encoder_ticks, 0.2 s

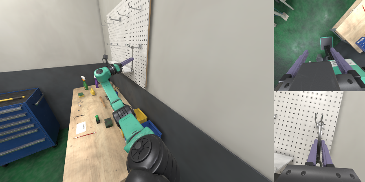R joints 55 47 9 48 -89 -82 -119, 296 -709 597, -58 -75 32, -76 64 13, 13. L joints 168 22 -135 70 154 -115 33, 386 196 608, 0 0 -100, 0 -100 0, 80. Torso joints 942. Camera 78 -90 702, 24 -85 -47, -96 -27 0
2674,2584,2156,2591,1034,1116,690,13,3965,2301,517,2846,3796,739,2422,80,942

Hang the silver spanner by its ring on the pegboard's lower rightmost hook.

2649,2610,2155,2564,1023,1125,746,0,3965,2301,516,2846,3795,739,2421,80,942
